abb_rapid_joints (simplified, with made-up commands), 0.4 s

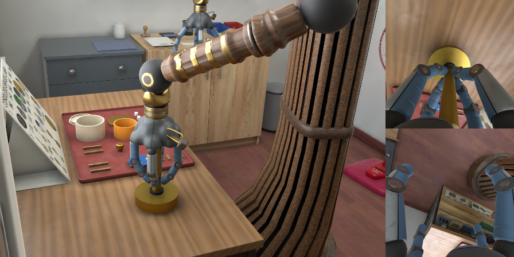R joints 105 105 -123 142 73 -58 -53, 297 -499 160, 0 0 -100, 0 100 0, 195, tips 0 -110 179, 109 0 179, 0 109 179, -109 0 179. L joints 82 90 -120 112 78 -63 -68, 507 520 78, 0 0 -100, 19 98 0, 18, tips 0 18 179, 20 0 179, -1 -19 179, -17 1 179. Torso joints 421. Base. Camera 520 1507 681, -10 -90 -42, -100 9 4
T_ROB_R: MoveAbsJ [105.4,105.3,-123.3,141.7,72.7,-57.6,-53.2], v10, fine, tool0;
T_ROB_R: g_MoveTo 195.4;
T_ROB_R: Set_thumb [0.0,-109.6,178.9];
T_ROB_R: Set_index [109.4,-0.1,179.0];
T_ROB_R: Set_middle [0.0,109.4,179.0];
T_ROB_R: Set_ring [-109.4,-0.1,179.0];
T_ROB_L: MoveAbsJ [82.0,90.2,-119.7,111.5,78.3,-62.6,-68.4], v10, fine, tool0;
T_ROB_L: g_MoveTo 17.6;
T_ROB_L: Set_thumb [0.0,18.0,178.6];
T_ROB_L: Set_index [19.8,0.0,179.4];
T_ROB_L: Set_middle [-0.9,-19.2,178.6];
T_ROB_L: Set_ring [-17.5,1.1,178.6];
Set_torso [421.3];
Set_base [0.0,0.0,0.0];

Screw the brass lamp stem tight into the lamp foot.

T_ROB_R: MoveAbsJ [105.4,105.5,-123.1,141.8,72.9,-57.6,-53.3], v10, fine, tool0;
T_ROB_R: Set_index [109.3,-0.1,179.0];
T_ROB_R: Set_middle [0.0,109.3,179.0];
T_ROB_R: Set_ring [-109.3,-0.1,179.0];
T_ROB_L: MoveAbsJ [81.3,91.4,-121.1,111.9,78.7,-61.0,-84.1], v20, fine, tool0;
T_ROB_L: g_MoveTo 3.0;
T_ROB_L: Set_thumb [0.0,3.3,170.1];
T_ROB_L: Set_index [-5.2,3.0,164.4];
T_ROB_L: Set_middle [5.4,2.8,164.7];
T_ROB_L: Set_ring [4.6,-3.0,165.5];
Set_torso [419.5];
Set_base [0.1,0.0,0.0];
